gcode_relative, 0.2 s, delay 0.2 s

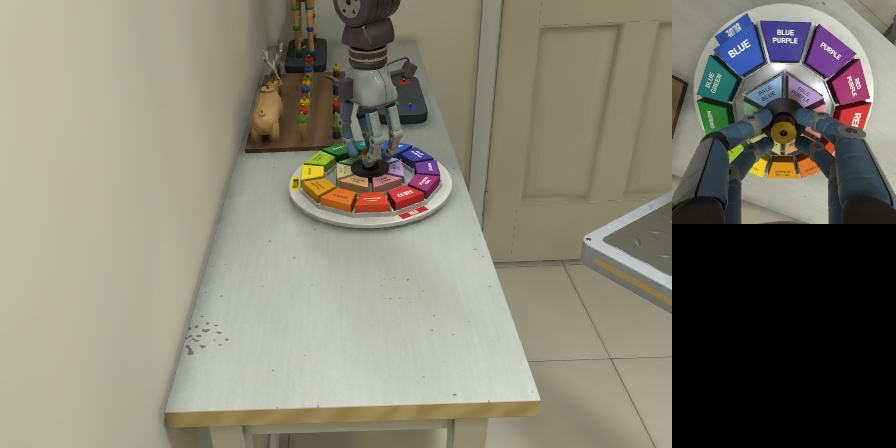R 807 105 69, 0 0 -100, -100 2 0, 24, tips 19 -20 147, 18 20 146, -18 20 147, -18 -20 147. Base. Camera 14 685 550, 71 -45 -54, -56 -83 -5

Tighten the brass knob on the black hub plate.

G91 G1 X0.0 Y0.0 Z0.0 A0.0 B0.0 C0.0 S12.6
M100 (thumb) 0.0 2.6 0.0
M100 (index) 0.0 -2.1 0.0
M100 (middle) 0.0 -2.4 0.0
M100 (ring) 0.0 2.2 0.0
